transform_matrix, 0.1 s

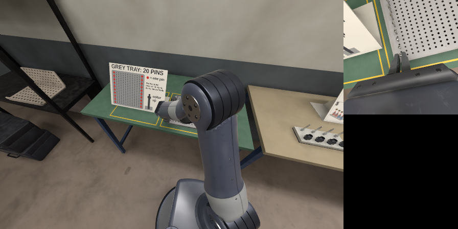R 486 303 64, 52 0 -85, 1 -100 0, 7. Base. Camera 16 174 665, 62 16 -76, 25 -97 0
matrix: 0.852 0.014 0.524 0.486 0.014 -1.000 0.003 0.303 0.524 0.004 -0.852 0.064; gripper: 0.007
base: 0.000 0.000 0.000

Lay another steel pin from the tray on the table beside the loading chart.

matrix: 0.852 0.013 0.524 0.486 0.014 -1.000 0.002 0.302 0.524 0.005 -0.852 0.067; gripper: 0.005
